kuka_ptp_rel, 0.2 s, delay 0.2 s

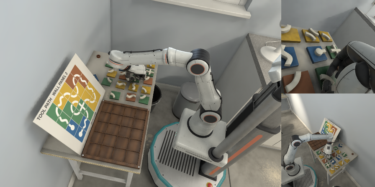R joints -5 24 88 -70 119 95, 564 -84 8, -4 -5 -100, -59 -81 6, 2, tips 24 49 155, 26 81 157, 9 62 105, -14 57 94, -30 56 85. Torso joints 281. Base. Camera 312 756 930, 14 -62 -77, -93 -35 11

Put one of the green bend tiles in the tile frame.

GRIP(0.0)
SET_thumb({thumb_x 0.5, thumb_y 4.3, thumb_z -1.7})
SET_index({index_x 0.6, index_y -4.2, index_z -2.1})
SET_middle({middle_x 0.1, middle_y -0.5, middle_z -3.3})
SET_ring({ring_x 0.0, ring_y 0.0, ring_z -1.6})
SET_little({little_x 0.4, little_y 0.5, little_z -2.0})
